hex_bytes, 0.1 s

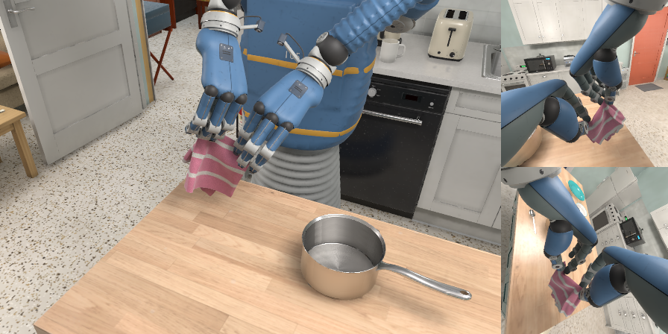R -97 497 889, -40 92 2, 31 16 -94, 0, tips 28 70 197, 37 94 199, 7 85 200, -22 84 194. L -4 546 887, -49 87 1, 34 18 92, 14, tips 25 -75 193, 38 -95 202, 7 -134 200, -22 -135 193. Camera 737, 0 57 82, 100 -1 0

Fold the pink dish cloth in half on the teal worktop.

80180180084275E808FFF8008008008008008008008008008008008007F87F884F84B8B0804FFF800800800800800800800800800800800800
